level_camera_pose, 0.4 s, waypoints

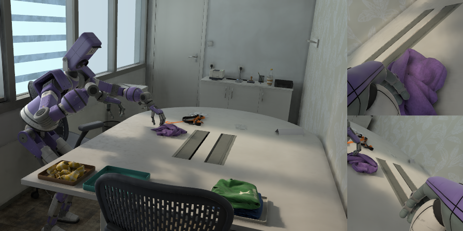R -303 540 1969, 22 97 11, 86 -24 46, 28, tips 15 25 124, 21 68 126, 4 68 125, -12 69 122. L -78 728 2489, 9 99 -6, -86 11 50, 40, tips 15 -19 124, 21 -75 125, 4 -74 125, -13 -75 122. Base. Camera 782, 1 26 97, 100 -6 0
R424635742522597511586476546028t500500500i500500500m500500500r500500500 L480682872509599494414511550040t500500500i500500500m500500500r500500500 B500500500

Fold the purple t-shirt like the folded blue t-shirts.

L481690873508600496413509548041t500500501m500501500
